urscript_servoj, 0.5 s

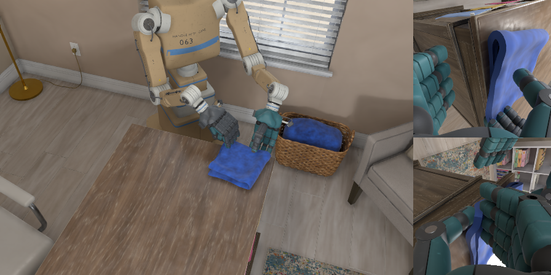R joints 30 6 105 24 -78 -16, 686 -99 818, 68 40 -61, 52 32 79, 2, tips 0 -21 181, 43 7 184, 14 7 184, -14 7 184, -43 7 184. L joints 56 6 61 -142 74 -39, 775 0 799, 41 -57 -71, 42 -58 70, 104, tips 0 66 181, 43 -64 184, 14 -64 184, -14 -64 184, -43 -64 184. Torso joints 366. Camera 1728 -751 2145, -61 31 -73, 45 89 0
servoj([0.5322, 0.0974, 1.8257, 0.4125, -1.3693, -0.2750]) # right
rq_move(252) # right
set_thumb([0.000, -0.021, 0.181]) # right
set_index([0.043, 0.007, 0.184]) # right
set_middle([0.014, 0.007, 0.184]) # right
set_ring([-0.014, 0.007, 0.184]) # right
set_little([-0.043, 0.007, 0.184]) # right
servoj([0.9809, 0.1016, 1.0584, -2.4722, 1.2977, -0.6792]) # left
rq_move(85) # left
set_thumb([0.000, 0.066, 0.181]) # left
set_index([0.043, -0.064, 0.184]) # left
set_middle([0.014, -0.064, 0.184]) # left
set_ring([-0.014, -0.064, 0.184]) # left
set_little([-0.043, -0.064, 0.184]) # left
set_torso([0.366])

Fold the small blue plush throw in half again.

servoj([0.5876, 0.1498, 1.8110, 0.4825, -1.4038, -0.2641]) # right
rq_move(255) # right
set_thumb([0.000, -0.001, 0.173]) # right
set_index([0.043, -0.002, 0.181]) # right
set_middle([0.014, -0.002, 0.181]) # right
set_ring([-0.014, -0.002, 0.181]) # right
set_little([-0.043, -0.002, 0.180]) # right
rq_move(83) # left
set_thumb([0.000, 0.067, 0.181]) # left
